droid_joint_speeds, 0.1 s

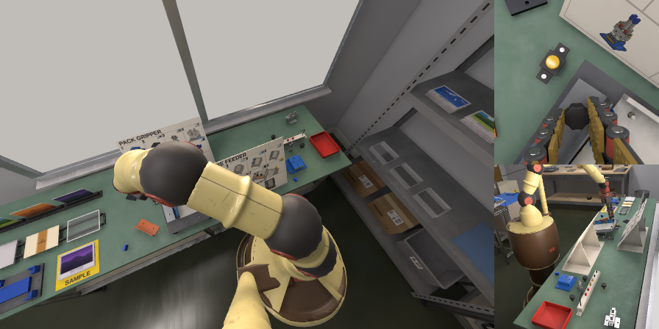R joints -63 28 32 79 -15 34 -158, 376 575 135, 20 6 -98, 79 -60 13, 26. Torso joints 263. Base. Camera 38 190 955, 47 -7 -88, -13 -99 1

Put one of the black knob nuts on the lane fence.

[0.01, -0.03, 0.06, -0.05, 0.06, 0.02, 1.44, 0.87, 0.000, 0.000, 0.000, 0.00]
